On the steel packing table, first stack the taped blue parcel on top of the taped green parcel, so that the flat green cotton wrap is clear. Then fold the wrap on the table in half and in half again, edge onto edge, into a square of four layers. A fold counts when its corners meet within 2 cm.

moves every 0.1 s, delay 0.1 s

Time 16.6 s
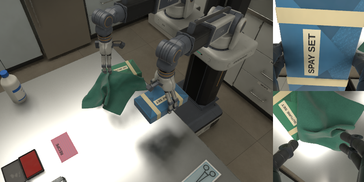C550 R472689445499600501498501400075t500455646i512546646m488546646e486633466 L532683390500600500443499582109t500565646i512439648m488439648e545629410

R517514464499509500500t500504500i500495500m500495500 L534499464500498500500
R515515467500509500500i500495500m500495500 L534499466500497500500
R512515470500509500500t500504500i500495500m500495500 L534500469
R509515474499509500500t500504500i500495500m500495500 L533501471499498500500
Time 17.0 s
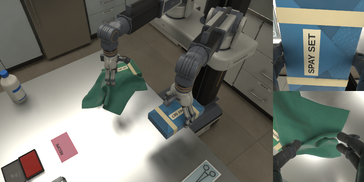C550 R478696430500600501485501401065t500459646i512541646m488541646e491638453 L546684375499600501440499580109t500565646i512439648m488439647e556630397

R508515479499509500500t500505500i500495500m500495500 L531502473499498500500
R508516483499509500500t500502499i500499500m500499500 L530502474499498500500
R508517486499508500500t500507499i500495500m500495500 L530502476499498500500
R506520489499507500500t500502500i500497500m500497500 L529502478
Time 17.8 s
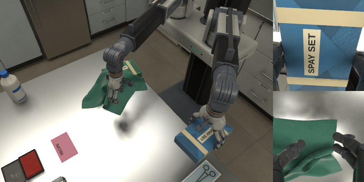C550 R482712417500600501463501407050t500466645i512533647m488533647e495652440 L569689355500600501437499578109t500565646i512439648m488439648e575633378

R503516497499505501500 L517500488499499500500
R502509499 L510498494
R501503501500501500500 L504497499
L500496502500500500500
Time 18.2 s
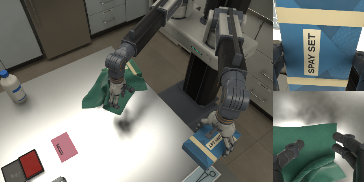C550 R483718415499600501458500409052t500465645i512533647m488533647e496658438 L575690350500600500436500577109t500565646i512439648m488439648e581634374

hold
hold
R501498501
hold
R501497502 L500496503
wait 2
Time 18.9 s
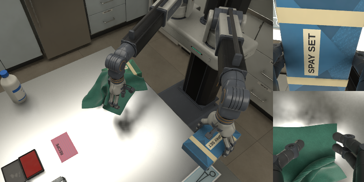C550 R483718416500600501458501409052t500465645i512533647m488533647e496658438 L575690350500600500436500577109t500565646i512439648m488439648e581634374

hold
R500505502
R501512502
R501516502
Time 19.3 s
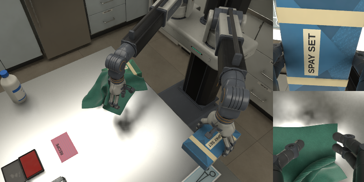C550 R483720416500600501458501409052t500465645i512533647m488533647e496658438 L575690350500600500436500577109t500565646i512439648m488439648e581634374

R501516502
R500514503
R500510503
R500504502
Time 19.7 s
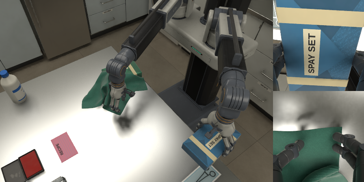C550 R483727416500600501458501409052t500465645i512533647m488533647e496664439 L575690350500600500436500577109t500565646i512439648m488439648e581634374

hold
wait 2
R501499502
R501500502
R500501502
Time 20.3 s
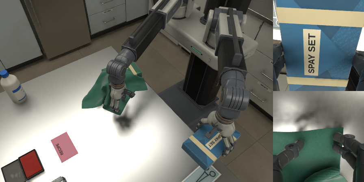C550 R484728416500600501458501409052t500465645i512533647m488533647e496666439 L575690350500600500436500577109t500565646i512439648m488439648e581634374

R500502501
R500502501i500501500
Rm500501500
R500502502
hold
Ri500502501m500502501
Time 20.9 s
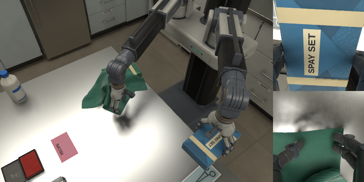C550 R483728416499600500458500409051t500465645i512533646m488533646e496666439 L575690351500600500436500577109t500565646i512439648m488439648e581634374

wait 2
Ri500503501m500502501
hold
Rm500503501
hold
Rt500504501i500498501m500498501
Rt500506500i500496500m500496500
Rt500512498i500491499m500491499
R501502502t500515496i500487497m500487497
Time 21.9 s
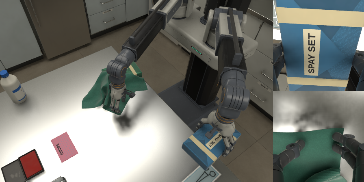C550 R483728416499600500458500409048t500468646i512532647m488532647e496666439 L575690351500600500436500577109t500565646i512439648m488439648e581634374

R501501502t500514496i500488497m500487497
Rt500509498i500491499m500491499
R500500502t500502501i500496501
R500500502t500498502i500499502m500499502
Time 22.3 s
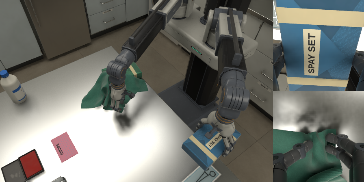C550 R484729416500600501458500409019t500483642i512519644m488519644e496667439 L575690350500600500436500577109t500565646i512439648m488439648e581634374

R500501502
hold
Rt500498501m500501501
Rt500497501i500503501m500503501
Rt500495502i500505502m500505502
Rt500494502i500506502m500506502
Ri500506502m500506502
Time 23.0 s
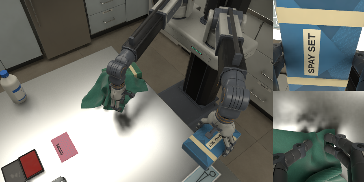C550 R484728416499600501458500409021t500480644i512518645m488518645e496667439 L575690351500600500436500577109t500565646i512439648m488439648e581634374

R500502501t500495501i500506501m500506501
Rt500498501i500503501m500503501
R500502501t500503499i500499500m500498500
Rt500508498i500495499m500494499
R501501502t500512496i500491498m500491498
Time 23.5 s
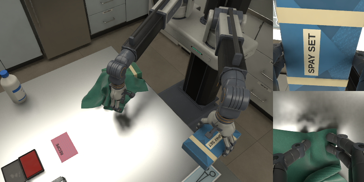C550 R483728416500600501458500409025t500478645i512521646m488520646e496666439 L575690351500600500436500577109t500565646i512439648m488439648e581634374

R501501502t500513495i500490497m500490497
Rt500515494i500488496m500488496
R500500501t500510497i500491498
R500500501t500504500i500495500m500495500
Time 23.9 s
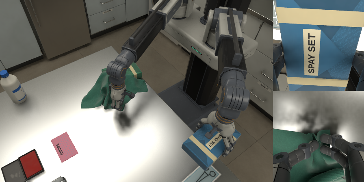C550 R484729416500600501458501409000t500494639i512509642m488508642e496667439 L575690350500600500436500577109t500565646i512439648m488439648e581634374

R500500502t500499502i500498501m500500501
R500501502t500497503i500500502m500502503
Rt500496503i500502502m500503502
Rt500496503m500504503
Ri500503502
hold
Rt500498501m500502501
Rt500503499i500498500m500498500
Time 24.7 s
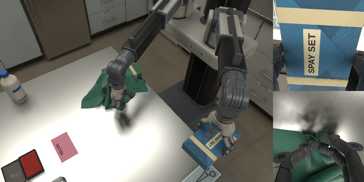C550 R483729416500600501458500409000t500492643i512508644m488507644e496667439 L575690351500600500436500577109t500565646i512439648m488439648e581634374

R500502501t500508497i500494499m500494499
Rt500514493i500489496m500490496
R501501502t500514493i500489496m500490496
Rt500514493i500488496m500491496
Rm500491496
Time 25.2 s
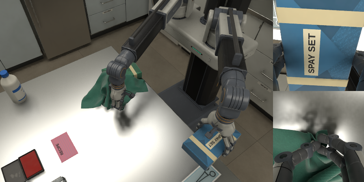C550 R483729416500600501458500409000t500495642i512506644m488503643e496667439 L575690351500600500436500577109t500565646i512439648m488439648e581634374

Ri500488495
Rt500514493
Rm500491496
R501497500i500488495
R502494498499500500500t500514492m500490495
R502490495498500501500i500487494
R503486494497500501500t500513493i500486494m500492496
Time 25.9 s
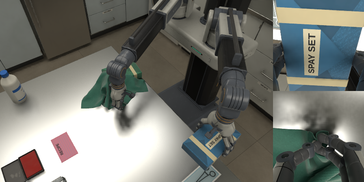C550 R484728416500600500458500409000t500498641i512506645m488500643e496666438 L575690350500600500436500577109t500565646i512439648m488439648e581634374

R504484493496500501500t500511494m500493497
R506487491495500501500
R508491489495500501500t500508496m500492497
R509493486494500502500i500495498
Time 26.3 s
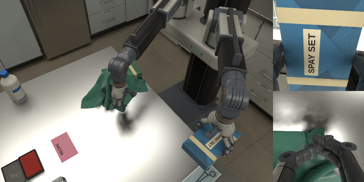C550 R485723412498600495458495409000t500503639i512497641m488499642e498662438 L575690350500600500436500577109t500565646i512439648m488439648e581634374

R498499505501500500500t500509495i500495498
Ri500495498m500491496
Rt500510495i500495498
Ri500495498
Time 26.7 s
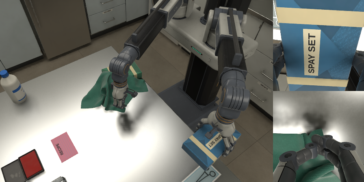C550 R486723412498600495458494410000t500503640i512495641m488498643e498662438 L575690350500600500436500577109t500565646i512439648m488439648e581634374

Ri500495498m500491496
Rt500508495i500496498m500492496
Rt500493505i500510506m500506504
Rt500465513i500530511m500526509
Rt500439510i500566508m500562507
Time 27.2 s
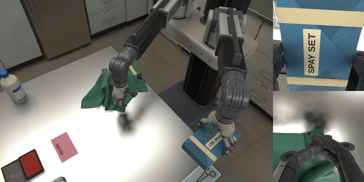C550 R486723412498600495458495410000t500503642i512496643m488500645e498662438 L575690350500600500436500577109t500565646i512439648m488439648e581634374

Rt500431505i500573502m500563504
Rt500452496m500545498
Rt500474494i500527494m500525495
Rt500486495m500516495
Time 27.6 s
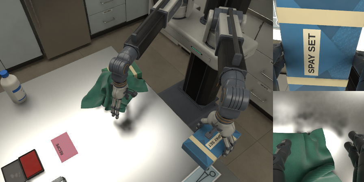C550 R486723412498600495458495410112t500435649i512567649m488561651e498662438 L575690350500600500436500577109t500565646i512439648m488439648e581634374

Rt500491496
R501499502t500502498i500495499m500500498
R501499505t500509500i500494500m500495500
R501499508501500499500t500507502i500495501m500495501
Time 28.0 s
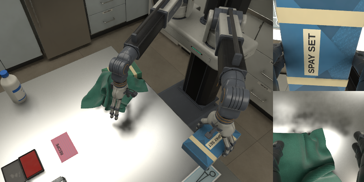C550 R486723412498600495458494410125t500428646i512570647m488571647e498662438 L575690350500600500436500577109t500565646i512439648m488439648e581634374

R501498512502500499500t500504499i500498499m500498499
R501498514502500499500t500509499i500491499m500491499
R502498516502500500500t500508499i500491499m500491499
R502499515502500500500t500508499i500489499m500490499
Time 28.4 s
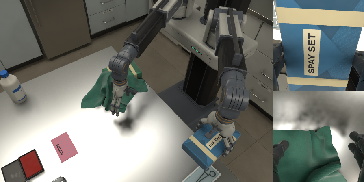C550 R486723416499600497458497409107t500438646i512562647m488563647e498662440 L575690350500600500436500577109t500565646i512439648m488439648e581634374

R502499513502500500500t500506500i500488500m500489500
R502498510502500499500t500505500i500488500m500488500
Rt500506500i500487500m500488500
Rt500507500i500489500m500488500
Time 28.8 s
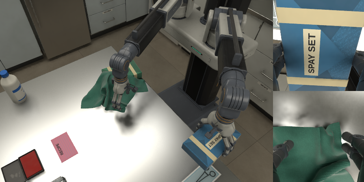C550 R487723420500600500458500409087t500445646i512548647m488549647e499662443 L575690350500600500436500577109t500565646i512439648m488439648e581634374

Rt500508500i500495500m500495500
Rt500508500i500496500m500495500
Rt500508500m500497500
Rt500499500i500496500m500496500
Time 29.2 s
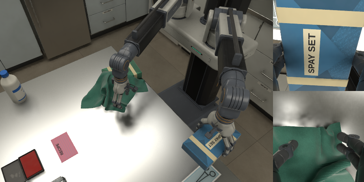C550 R487723420500600500458500409070t500454646i512541646m488541647e499662443 L575690350500600500436500577109t500565646i512439648m488439648e581634374

Rt500508499i500490499m500490499
R500499502t500501500i500499500m500499500
R500503502t500510499i500496499m500495499
R500509502t500501500i500505500m500504500
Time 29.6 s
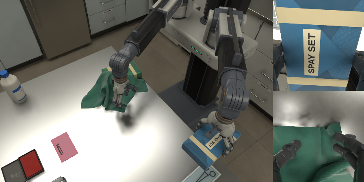C550 R487723420500600500458500409059t500459645i512535646m488535646e499662443 L575690350500600500436500577109t500565646i512439648m488439648e581634374

R500511501
R500509501i500504501
R500505501
hold
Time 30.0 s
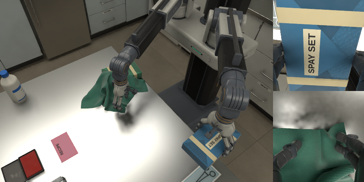C550 R487728420500600500458500409061t500461645i512539646m488538646e499665443 L575690350500600500436500577109t500565646i512439648m488439648e581634374

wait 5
R500499502
hold
hold
hold
hold
R500500501
R500501501
hold
hold
R500501502
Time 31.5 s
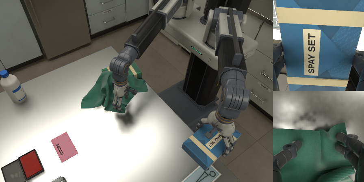C550 R486728420500600500458499409061t500460645i512539646m488538646e499666443 L575690351500600500436500577109t500565646i512439648m488439648e581634374

hold
R500502502m500501501
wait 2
Rt500501500i500499500m500499500
R500501502t500506500i500495500m500495500
Rt500512499i500491499m500491499
Rt500514498i500489499m500489499
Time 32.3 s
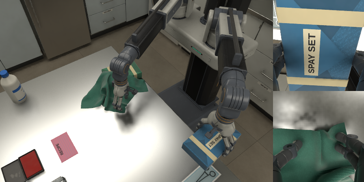C550 R486728420500600499458499409057t500463645i512537646m488537646e499666444 L575690351500600500436500577109t500565646i512439648m488439648e581634374

R501502501t500513498i500489499m500489499
R501501501t500510498i500490499m500490499
Rt500505500i500494500m500494500
R500501502t500501501
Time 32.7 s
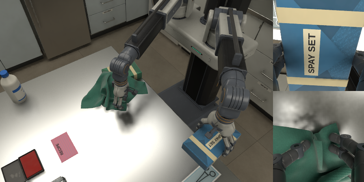C550 R486729420500600500458500409030t500478643i512525645m488524645e499667443 L575690351500600500436500577109t500565646i512439648m488439648e581634374

Ri500499501m500499501
hold
R501502502t500498501
Rt500497501i500502501m500502501
Rt500495501i500503501m500504501
R500501502t500494501i500504501
Rt500494501i500504501m500504501
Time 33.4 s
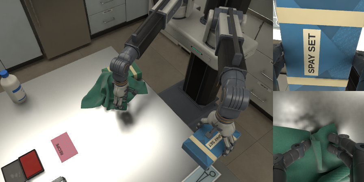C550 R487728420500600500458500409030t500477644i512523645m488523645e499666443 L575690351500600500436500577109t500565646i512439648m488439648e581634374

Rt500494502i500505502m500505502
Rt500499501i500502501m500501501
Rt500505499i500497500m500497500
Rt500511497i500492498m500492498
Rt500513497i500490498m500490498
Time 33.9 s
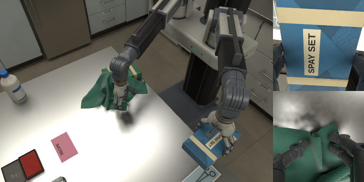C550 R486728420500600500458500409032t500475645i512524646m488524646e499666443 L575690351500600500436500577109t500565646i512439648m488439648e581634374

Rt500510497i500492498m500492498
Rt500507498i500494499m500494499
R501501502t500505499i500495500m500495500
hold
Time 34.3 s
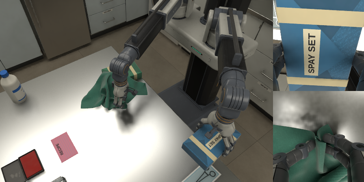C550 R486729420500600500458500409010t500487641i512515644m488514644e499667443 L575690350500600500436500577109t500565646i512439648m488439648e581634374

Rt500501501
R500501501t500499501i500500501m500500501
Rt500497502i500502502m500502502
Rt500497502i500503502m500503502
Rt500500501i500501501m500501501
Rt500504499i500498500m500498500
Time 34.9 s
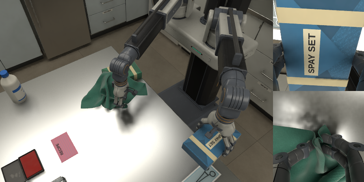C550 R486729420500600500458500409007t500487643i512511644m488511644e499667443 L575690351500600500436500577109t500565646i512439648m488439648e581634374

hold
hold
R501502502t500500501i500500501m500500501
Rt500499501m500501501
Rt500497502i500502502m500502502
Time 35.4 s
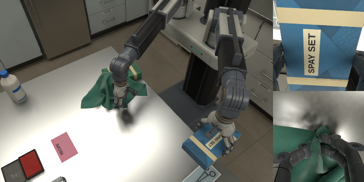C550 R486729420500600500458500409001t500491642i512509644m488509644e499667443 L575690351500600500436500577109t500565646i512439648m488439648e581634374

Ri500503502m500503502
Rt500496502
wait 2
Rt500501500i500500501m500500501
Rt500505499i500497500m500497500
Rt500507498i500495499m500495499
Rt500507498i500495499
Rt500507498i500495499m500495499
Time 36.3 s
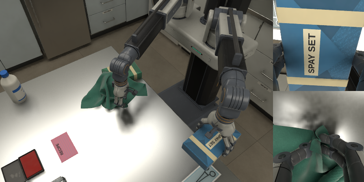C550 R487729420500600500458500409000t500493643i512507644m488507644e499667443 L575690351500600500436500577109t500565646i512439648m488439648e581634374

hold
Rt500507497i500495499
Ri500494498m500494498
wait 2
R500499502
R500498502
R501496501
R502493500
R503490498
